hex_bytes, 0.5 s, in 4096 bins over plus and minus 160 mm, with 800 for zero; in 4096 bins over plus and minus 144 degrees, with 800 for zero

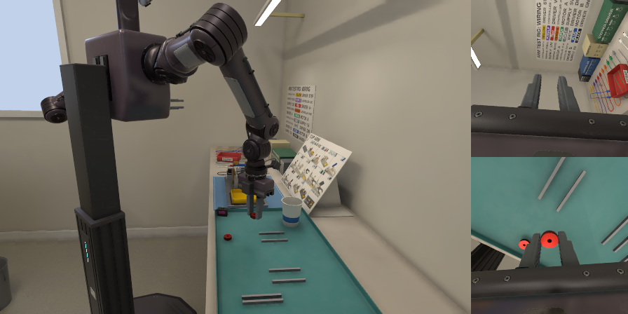R 67 382 747, 1 100 0, 69 -1 -73, 25. L -292 90 1431, 89 -1 46, 0 100 0, 24. Base. Camera 1349, 0 26 97, 100 -2 0

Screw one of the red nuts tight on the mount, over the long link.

B943B56A07FF80163FD4A7FB803804800800800C89800800800
